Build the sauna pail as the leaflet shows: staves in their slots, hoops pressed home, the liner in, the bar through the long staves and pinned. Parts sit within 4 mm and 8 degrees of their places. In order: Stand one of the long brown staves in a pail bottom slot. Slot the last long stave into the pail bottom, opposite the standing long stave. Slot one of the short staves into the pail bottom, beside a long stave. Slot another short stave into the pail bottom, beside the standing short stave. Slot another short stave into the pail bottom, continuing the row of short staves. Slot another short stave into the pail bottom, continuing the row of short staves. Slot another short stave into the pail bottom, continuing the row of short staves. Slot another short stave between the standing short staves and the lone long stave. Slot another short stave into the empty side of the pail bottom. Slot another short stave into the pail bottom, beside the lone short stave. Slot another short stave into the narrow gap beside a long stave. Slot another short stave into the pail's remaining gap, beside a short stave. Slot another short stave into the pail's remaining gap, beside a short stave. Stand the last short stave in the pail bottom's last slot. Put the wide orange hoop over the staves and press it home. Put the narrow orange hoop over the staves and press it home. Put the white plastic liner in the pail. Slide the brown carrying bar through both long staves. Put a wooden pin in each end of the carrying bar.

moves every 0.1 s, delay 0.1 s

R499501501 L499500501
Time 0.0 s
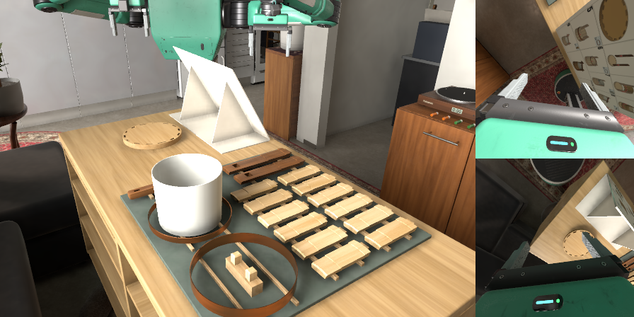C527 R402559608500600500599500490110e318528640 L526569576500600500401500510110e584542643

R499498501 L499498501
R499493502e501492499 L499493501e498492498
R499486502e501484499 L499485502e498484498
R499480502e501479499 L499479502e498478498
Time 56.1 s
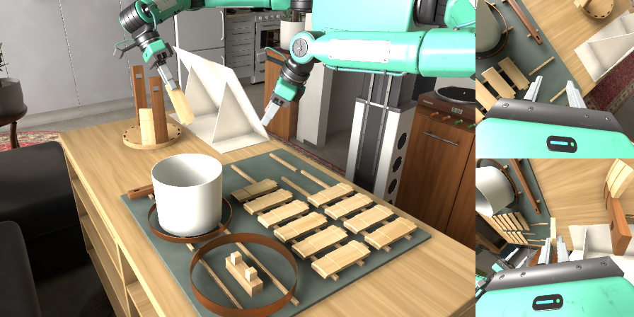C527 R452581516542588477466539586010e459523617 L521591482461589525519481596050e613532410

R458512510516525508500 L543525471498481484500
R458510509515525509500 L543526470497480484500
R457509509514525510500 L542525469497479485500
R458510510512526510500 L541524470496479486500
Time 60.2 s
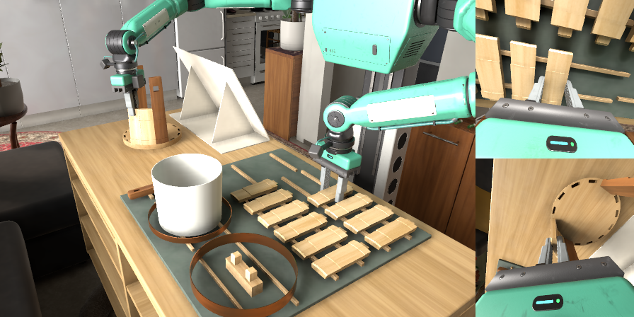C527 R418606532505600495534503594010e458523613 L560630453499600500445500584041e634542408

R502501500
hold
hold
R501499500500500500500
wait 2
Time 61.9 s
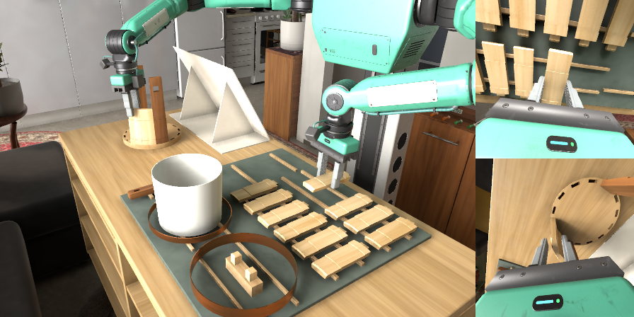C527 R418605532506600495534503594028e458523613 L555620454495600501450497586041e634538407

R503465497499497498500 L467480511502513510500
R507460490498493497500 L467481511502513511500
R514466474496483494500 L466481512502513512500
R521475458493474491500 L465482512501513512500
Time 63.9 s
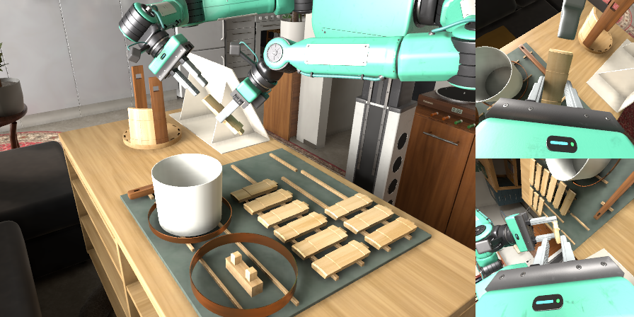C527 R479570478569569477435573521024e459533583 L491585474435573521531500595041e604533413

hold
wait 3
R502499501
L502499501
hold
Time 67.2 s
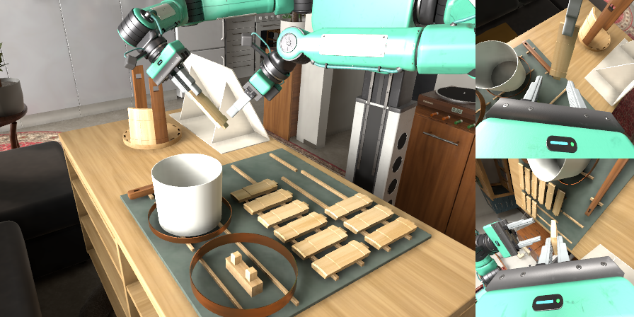C527 R472575483565573478437567538010e459532585 L500580470437575520528498596051e611530410

R454510536525529507500 L545520481505488485500
R454512535524530507500 L544525480504486483500
R454512532523531507500 L544526480503486483500
R455513532521532508500 L545528481503485484500
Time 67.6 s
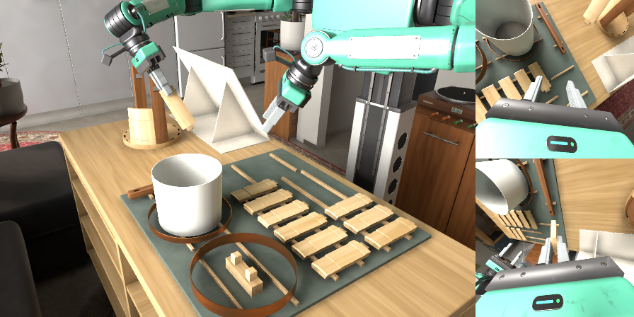C527 R452579497548586483459539582010e457525594 L519587462451586515508487599051e624528407

R455512533519533509500 L546529481502485484500
R456512534517534510500e500487509 L547528481501485484500
R456513535515535510500 L547526480501484485500
R456511535513535511500 L547526480500484485500
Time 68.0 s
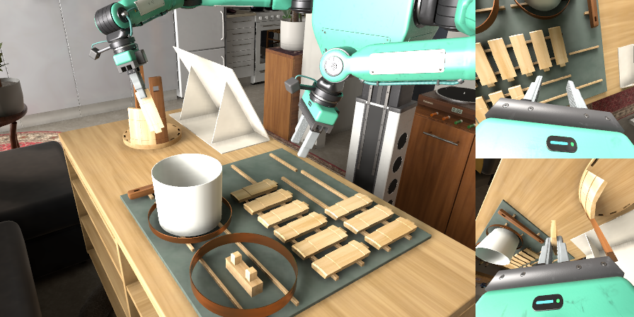C527 R431585511528595489504511599010e457520600 L539600454470595509482485597051e635529406

R456510535512536511500 L546526481499484485500e518503500
R457509533510536512500 L545525481498484486500e517500500
R461511532508534512500 L543524480497484487500
R476515530505526509500 L535524483497487489500
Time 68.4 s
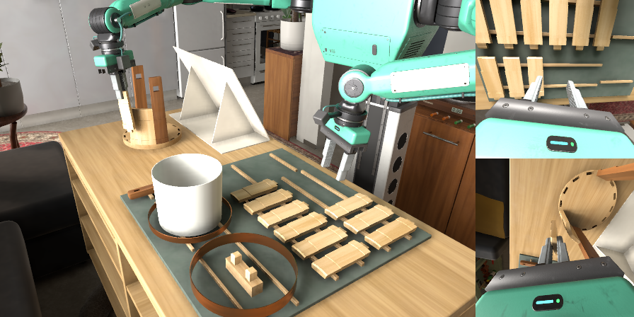C527 R411591526507600496554500584010e458517605 L559611445489599503456493590051e645530406

R493519526502516506500 L525524488498491492500
R503517518501508504500 L514520493499495496500
R506511509 L506513497
R505505503 L502506499
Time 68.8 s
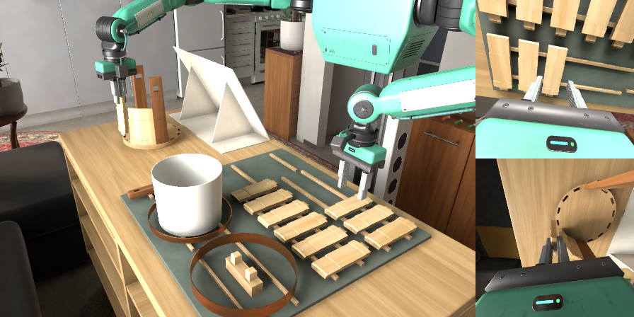C527 R408598536497600498571503570010e458518612 L568621441499600500445499584051e650533406

hold
R502499500
hold
hold
L501499500
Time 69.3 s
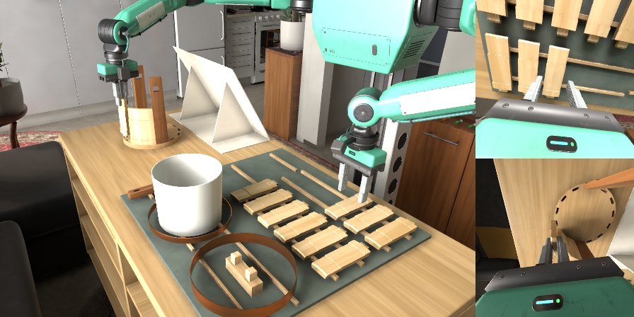C527 R409599536498600499571503570010e458519613 L568622441499600500446499584051e649534407

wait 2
R503501502 L500506500500500499500
R506504504 L499512500
R505506504 L500515500500500499500
R504506503 L501514499
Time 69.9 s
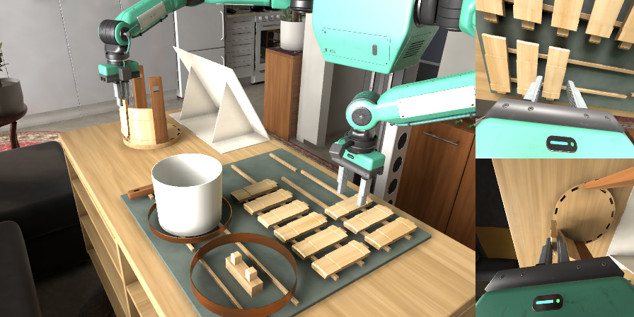C527 R409600537498600498571503570010e459519614 L568625440500600500446500584051e648535407

R503505502501500501500 L501512500
R502504501 L501508500
R501505500500500500500 L501504500
R501506500 L501501501500500500460
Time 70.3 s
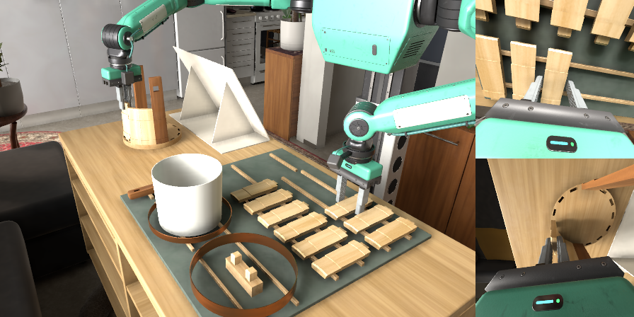C527 R410603537497600499571503570010e459520614 L568630440500600500446500584051e647538407

R501506500 L501499501500500500460
R501505500 L501499501500500500460
L501499500500500501490
L501499500500500501490
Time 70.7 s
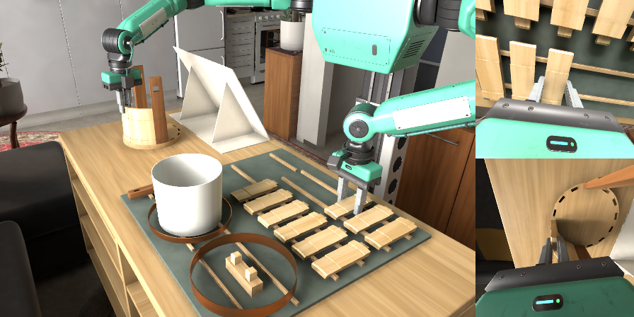C527 R410606537497600499571503570010e458521613 L568631440500600500446500584041e646538407

R501499501 L501499500500500500490
hold
hold
hold
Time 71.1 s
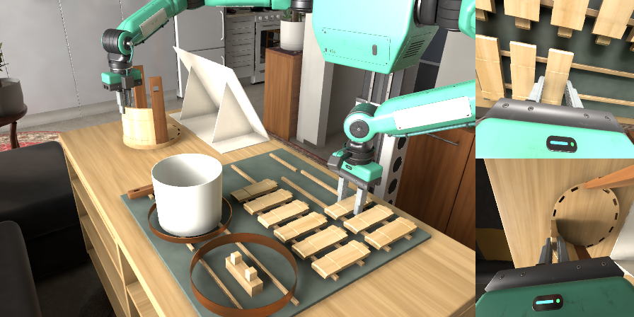C527 R410606537497600499571503570010e458521613 L568631440500600500446500584041e647538407

hold
hold
R501501500
R501502500
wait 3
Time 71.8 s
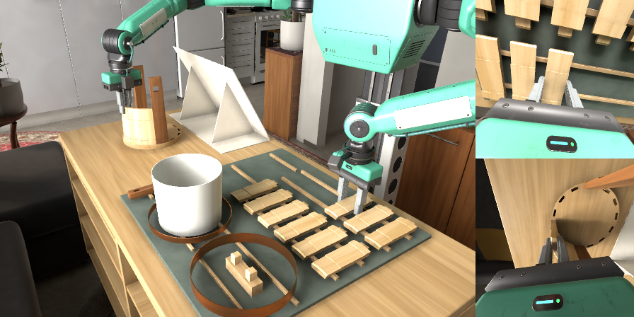C527 R410606537497600499571503570010e458521613 L568631440500600500446500584041e647538407

R501499500
hold
hold
L501499501
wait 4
R501499501500500500518 L501491500
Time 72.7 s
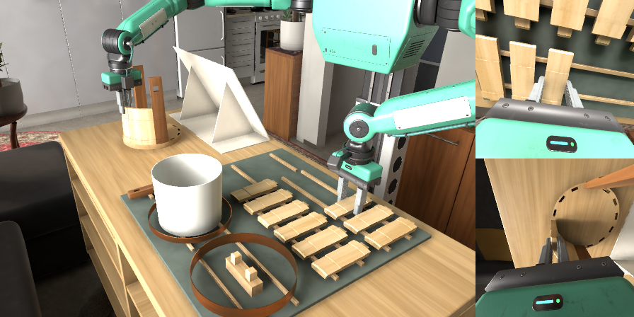C527 R410606537497600499571503570010e458521613 L568631440500600500446500584041e647538407

L500482500
L494475503501502502500
R501497500 L487473507502505505500
R501489500 L477476512502508509500
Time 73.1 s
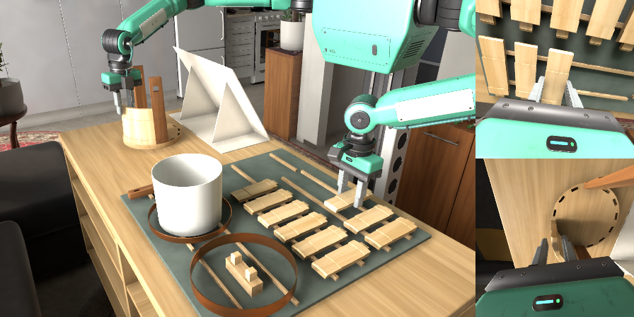C527 R410606537497600499571502570028e458521613 L567624440499600501447499585041e648535407

R502478500 L469480516503510512500
R504468497499497499500 L466482517503511513500
R508461491499491498500 L466482517502512514500
R516466475498481496500 L465482517502512514500e485500500
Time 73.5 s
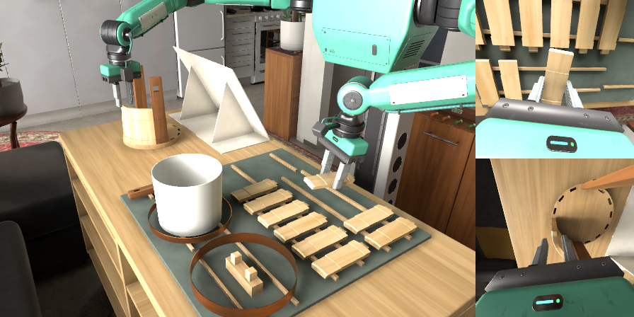C527 R410598536498600499570503572028e459518615 L554615446483598506460488591041e645534406

R522475459497472493500 L464484517501511514500e482499500
R524481452496467492500 L464484515501511514500
R525482452495466493496 L465483515501511515500
R528483455493466493500 L466483516500510515500
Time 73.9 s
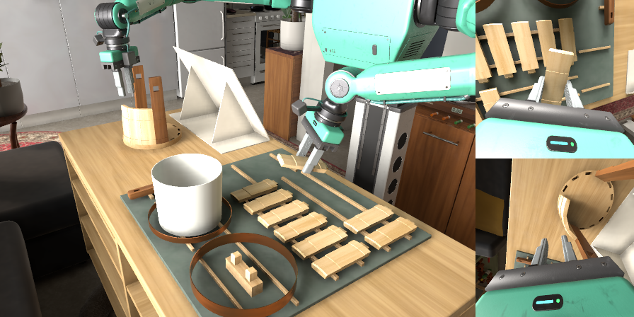C527 R419586521508600495538501592028e458516605 L538608453465593512480480596041e638534406

R531482458491466493500 L467484518499510515500
R535480461490465494500 L466483518498510515500
R539479464489465494500e502499475 L465482517498509515500
R543480468488466494500 L465482517498509515500
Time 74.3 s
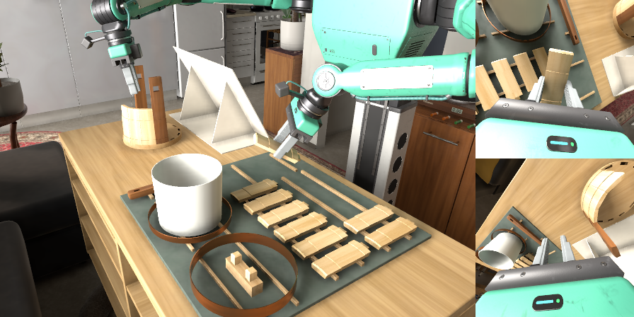C527 R432578502522597491487512598024e458516593 L522601460448583517500480598041e631536407

R544480472487467494500 L466482516497509516500e481505504
R547480475485467495500 L465482515497509516500e480505505
R549480477484468495500 L465482515497508516500e479507506
R549480479484469495500 L467483516496507515500
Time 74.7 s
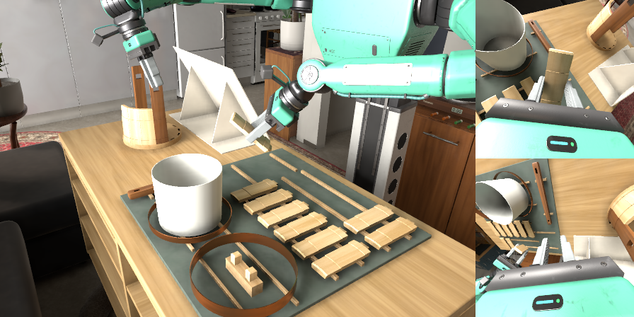C527 R448571491534593488447529580024e458516586 L508594466434572522516485598041e622539409

R547481481483471496500 L469484516496506514500
R543489484485477497500 L474486513497505512500
R537499488489483497500 L480488510498504510500
R525506492494491498500 L487491507498502506500
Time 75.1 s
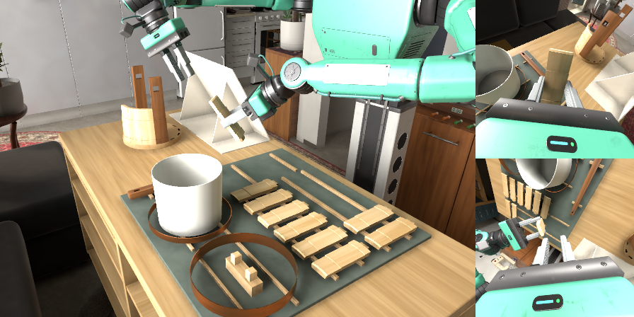C527 R471563481547587484421549536024e459519583 L492587473422557526529496596041e614542411

R513509496 L492494505499501503500
R505507499 L497496503
L500498501500500501500
hold
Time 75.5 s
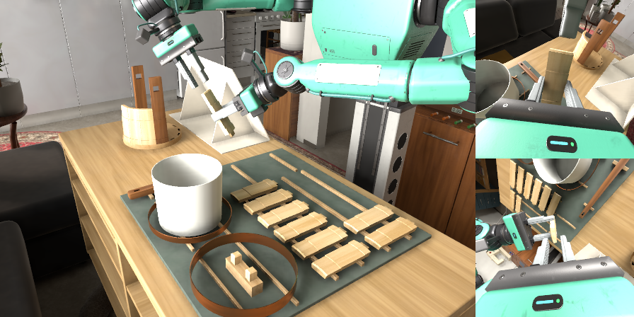C527 R478566479550585483419553526024e459522581 L487584475419553527532500595041e611544413

hold
hold
R505504500
R509509498
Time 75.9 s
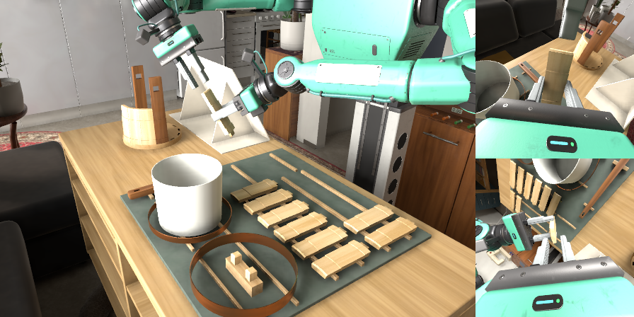C527 R478566479550585483419553527024e459522581 L487584475419552527531500595041e611544413

R510513497
R510513497
R509511498
R507507498
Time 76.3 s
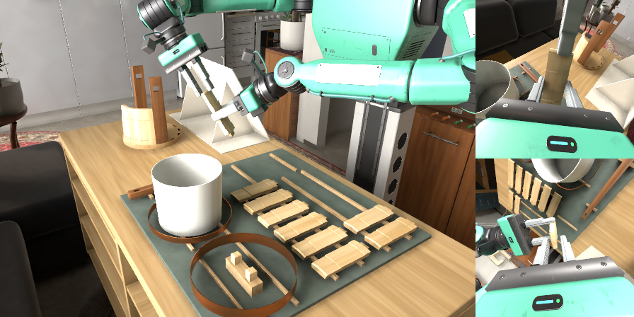C527 R482572477550585483419553527024e459525580 L487584475419552527531500595041e611544413

R504504499
hold
R501499501
R501499501500500500476
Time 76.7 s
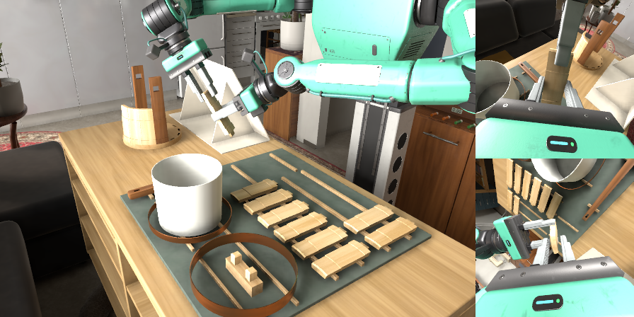C527 R483574477550585483419553527024e459526579 L487584475419552527531500595041e611544413

hold
R501499501
hold
L502499501500500500514
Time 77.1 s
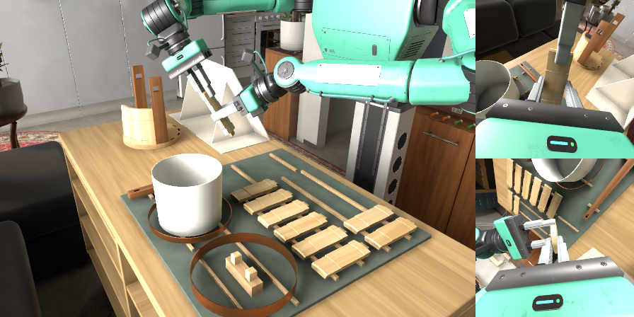C527 R483574477550585483419553527010e459526579 L487584475419552527531500595041e611544413

L502499501500500500510
hold
hold
hold
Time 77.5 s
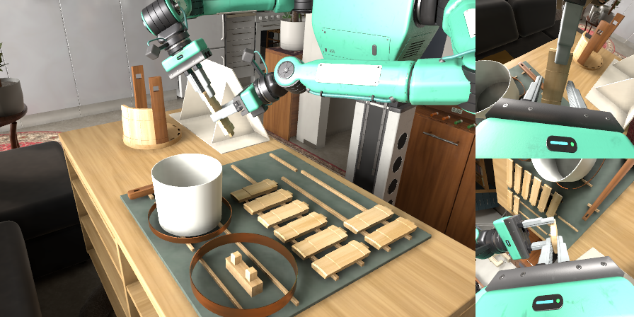C527 R483574477550585483419553527010e459526579 L488584475419552527531500595051e611544413

hold
R493504504 L510493498
R482510508501502501500 L520488494500500499500
R469512514507510501500 L533490487501498496500
R459510520512519501500 L543495482502497492500
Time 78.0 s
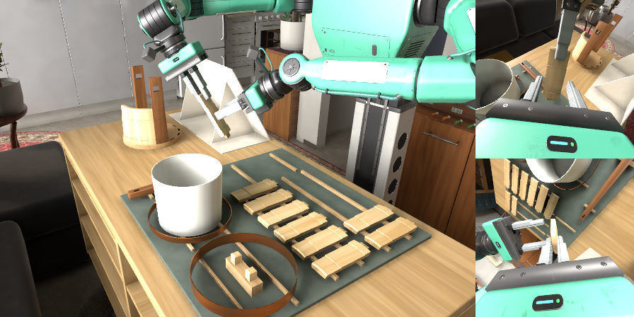C527 R479577478549585483419552528010e459527581 L492582473419553527531500595051e615542411

R456508525515526502500 L546505478504494487500
R456506528517531503500 L545515476505492482500
R454506528517532503500e498487509 L544520476505491480500
R451506528516532503500 L544521476504490481500
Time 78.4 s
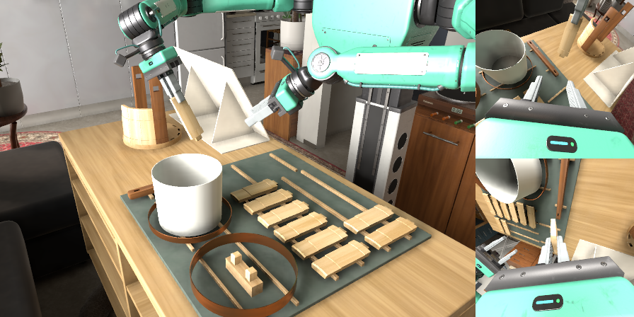C527 R463580486543589485432543560010e458525587 L508583466426563524524491597051e631535407

R452507528516533504500 L544521475503489481500e523489498
R454508527515534504500 L545521474503488481500e522489499
R455507526513534504500 L546521474502487481500
R455505526512534505500 L547523475502487481500
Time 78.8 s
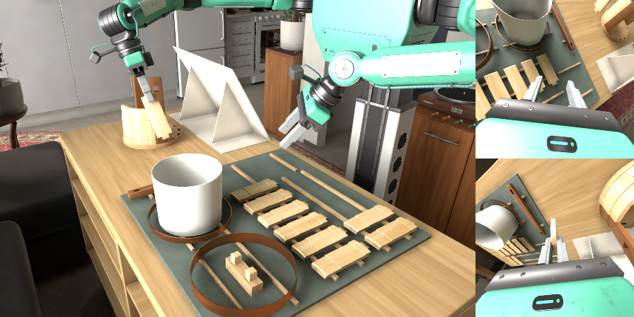C527 R441584498532594489470521593010e458520591 L527592455443580518504481598051e643530406

R454504527511535506500 L545522474501487481500
R456505529510536506500 L545522473500486482500
R459506533509536506500 L546521473499486482500
R462508537508537506500 L546521474498486482500e514495501
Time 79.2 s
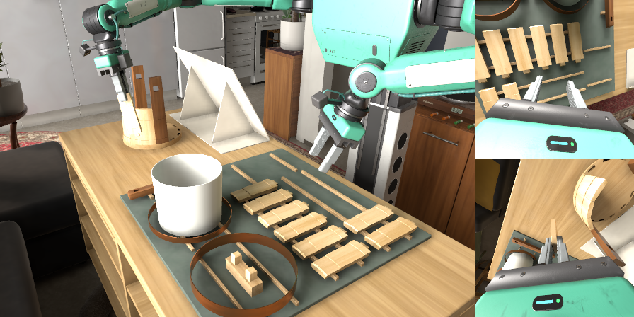C527 R421587509520598492522503597010e457518594 L547602444464593511479480596051e653529406

R467507541507537506500 L545520475497486483500
R472505545506537506500 L543518475496486484500
R478505548505536507500 L537520479496488487500
R486508547503532507500 L528521485497492490500
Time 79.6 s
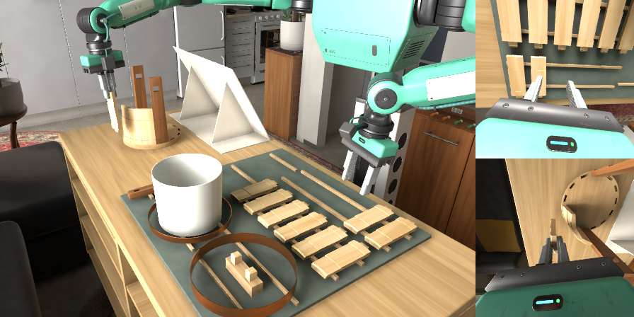C527 R403590528506600496576498565010e457518602 L569612431490599503453493588051e660528408

R499514537502523505500e503498526 L516519492498496494500
R510518524501514502500 L506514498499498498500
R513516512500506501500 L502508500
R511511506
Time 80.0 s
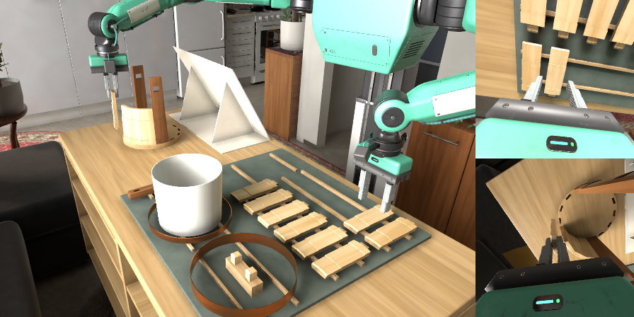C527 R400596544498600499594502534010e459517615 L577620427499600499446500584051e661530408

R506505502500500500500
R503501501
hold
hold
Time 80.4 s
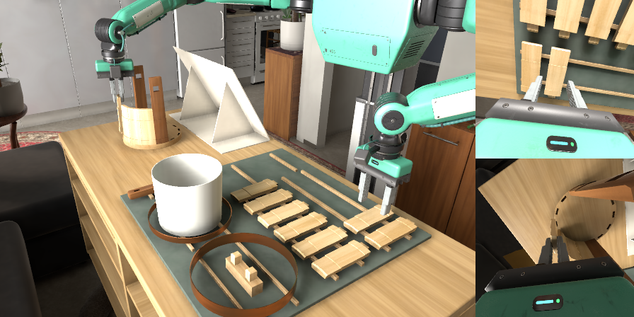C527 R403600545497600499595503532010e459518617 L577621427499600499446500584051e661530408

hold
R504500500 L501506503500500500503
R506502499 L501512504501500499500
R506504500 L500511504501500499497
R504505500 L500507502
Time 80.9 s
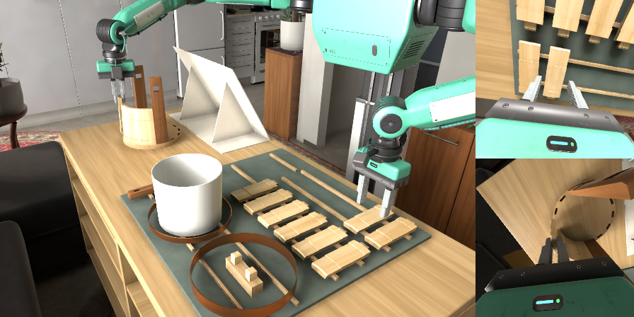C527 R404600545497600499595503532010e459518618 L577623428500600500446500584054e660531408

R503505500 L501504501
R502504499 L502502501
R502505499 L502504501
R502506500 L502507501
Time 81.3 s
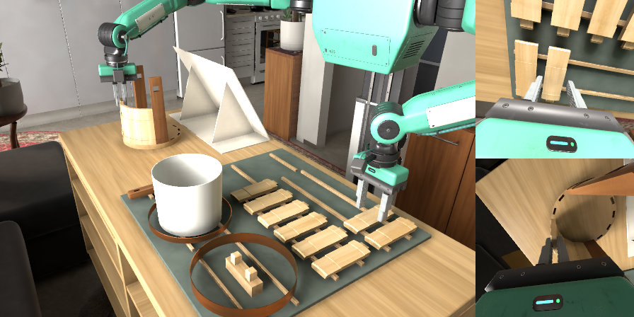C527 R405603545497600499595503533010e459519618 L576626428500600500446500584051e659532408

R502506500 L501509500
R501505500 L501509500
R501503500 L501505500
hold
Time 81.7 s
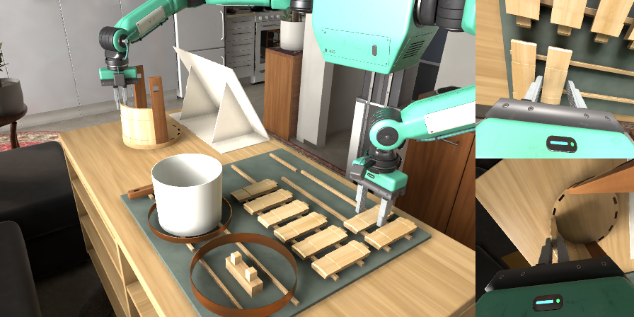C527 R405606545497600499595503533010e459520617 L577630428500600500446500584051e658534408

hold
L500500501500500500460
L500500500500500500460
L501499500500500500460
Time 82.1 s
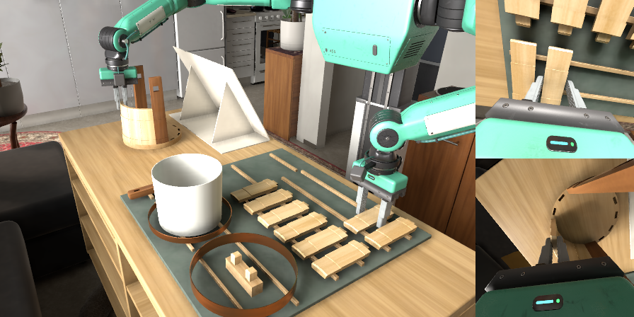C527 R405606545497600499595503532010e459520617 L577630428500600500446500584042e658534408

L501499500500500500490
L500499501500500500490
L500499501500500500490
hold
hold
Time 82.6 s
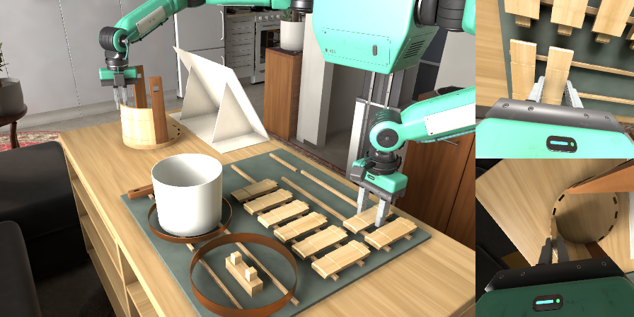C527 R405606545497600499595503532010e459520617 L577630428500600500446500584041e658534408

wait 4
L500500500
hold
hold
R501499500500500500500
hold
hold
hold
R501499501500500500518 L501493500
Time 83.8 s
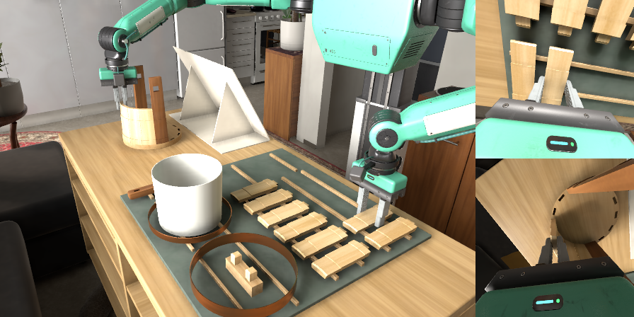C527 R405606545497600500595503533010e459520616 L577630428500600500446500584041e658534408

L500485501500501501500
L496479504501502503500
R501497501499500500500 L490476509501504505500
R502487501 L481478517502507507500
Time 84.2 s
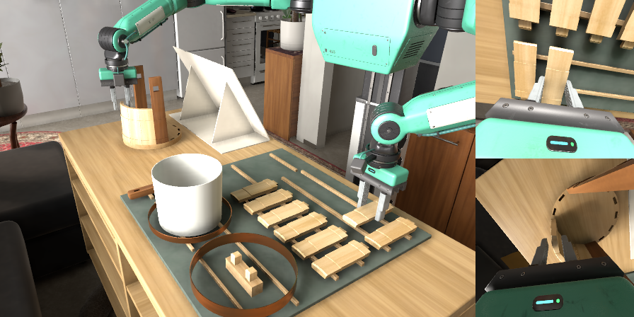C527 R405606545497600500595502533028e459520617 L576625428498600501447498585041e660532408

R503476500499499500500 L474482523503509510500
R505466496499496499500 L472484525503510512500
R508462489499491498500 L473485526502511513500
R518470476499480496500 L473485527502511513500e488499498
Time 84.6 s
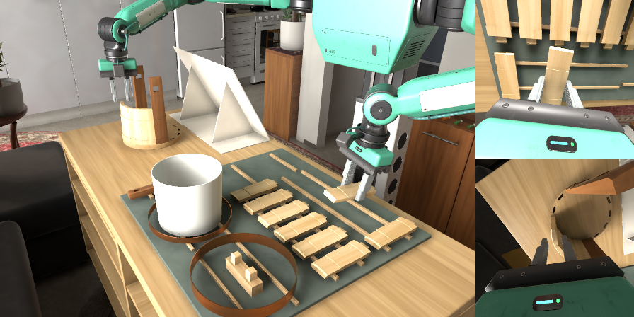C527 R406597544498600498594502535028e459517619 L565616437485599505459489590041e658532407

R527480463498469494500 L472485527502510513500
R531484457496464494500 L471486527501510513500
R534483459494462494496 L471486527501510513500
R539482465493462494500 L471484527500510513500
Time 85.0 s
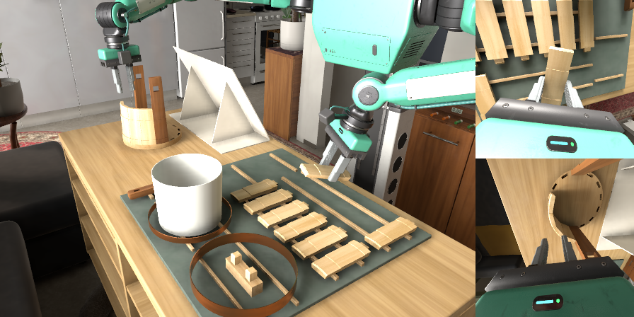C527 R414587532506600496576498564028e458515612 L554611447469595510474482595041e652532407

R542482471492462494500e498498484 L471483526499509513500
R545482474491462494500e499496487 L471483526499509513500
R547481474490463494500 L471482527499509514500
R548482475489464495500 L472482527499509514500
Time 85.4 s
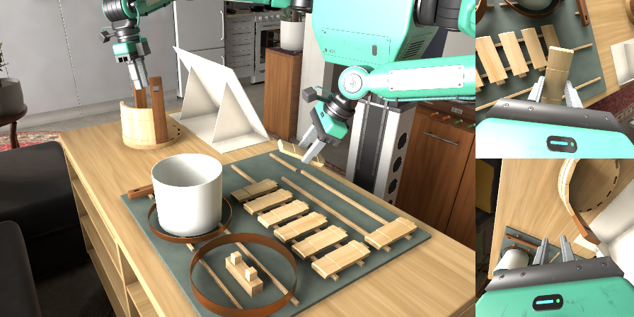C527 R431580518518598492528502596024e458513607 L540604458454587515492479598041e644535406

R550483477487464496500 L472483527498509514500e478505501
R552483480486465496500 L473483526498508514500
R552482483486466496500 L473482526498508514500
R552482484485466496500 L473483525497508514500
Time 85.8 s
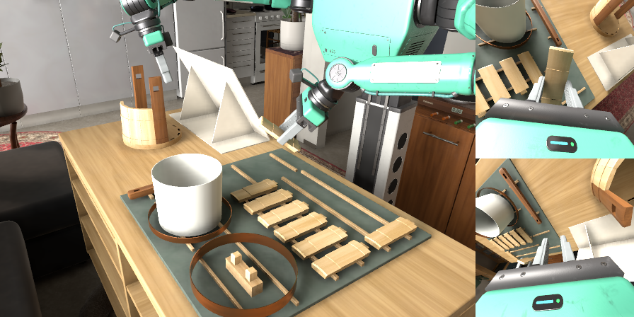C527 R455572506531594488468522592024e458514604 L526596471437575521512483598041e635537407

R553482484484466496500 L473483524496507514500
R553483483483467497500 L473484525497506514500
R550484483482469497500 L475484525497506513500
R545493485484475497500e500506485 L479487521497505511500
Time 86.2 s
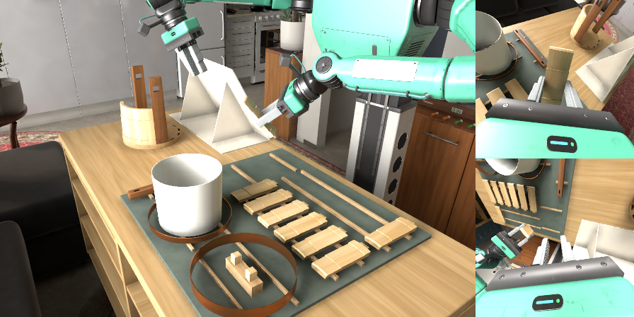C527 R475565500542590486434540563024e457517600 L515590480427564524524491597041e625543409

R539502488488482498500e500508487 L483489516497503509500e484510506
R526508493494490499500 L489493511498502506500
R513510498 L493495507
R505508500 L498499505500500501500
